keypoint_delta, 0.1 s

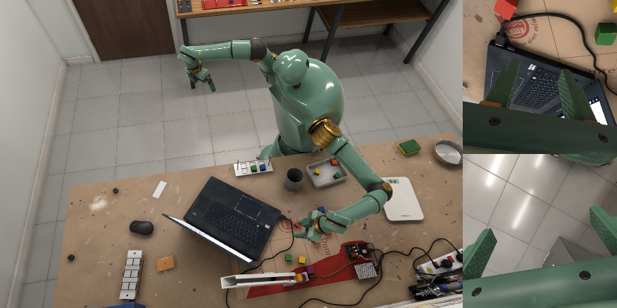R -130 1013 1031, 25 96 13, 76 -12 -64, 110. L 279 1155 355, -43 89 15, -33 0 -94, 46. Base. Camera 2036, 0 85 53, 100 0 0

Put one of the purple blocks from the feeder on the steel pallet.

R500500500 L531505456494493482473494487 B500500500
